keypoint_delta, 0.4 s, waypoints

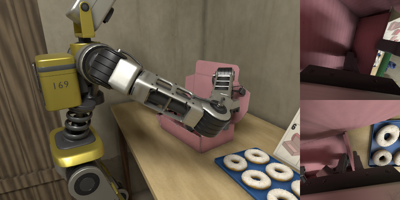R 279 389 781, 3 100 2, 50 0 -86, 20. L 225 459 774, 51 73 -46, 37 -67 -64, 0. Base. Camera 477, -2 32 95, 100 5 0

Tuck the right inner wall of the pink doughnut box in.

R490490519506501451494493471 L500502500499501499499501499 B500500500
